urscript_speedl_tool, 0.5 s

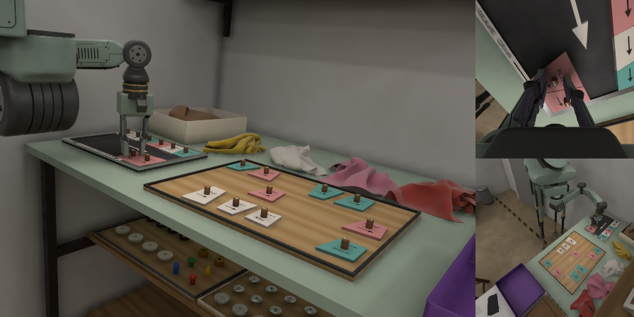R -253 282 1038, 0 100 0, 90 0 44, 31. Base. Camera 319, 3 26 96, 100 -9 0

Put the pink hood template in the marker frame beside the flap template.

speedl(in_tool([-0.008, 0.008, -0.033, 0.00, 0.00, 0.00]), a=5)
rq_move(190)
set_base([0.000, 0.000, 0.000])
